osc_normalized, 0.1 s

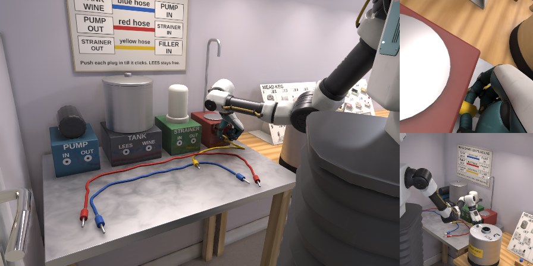R 403 -497 38, 24 12 -96, -69 -68 -26, 3, tips 16 34 105, 19 59 108, 6 45 63, -10 43 56, -22 42 51. Base. Camera 188 446 433, 30 -88 -35, -94 -34 6

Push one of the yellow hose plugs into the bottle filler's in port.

[0.009, -0.008, 0.001, 0.000, 0.000, 0.000, 1.00, 0.000, 0.000, 0.000, 0.000, 0.000, 0.000, 0.000, 0.000, 0.000, 0.000, 0.000, 0.000, 0.000, 0.000, 0.000, 0.000, 0.000, 0.000]
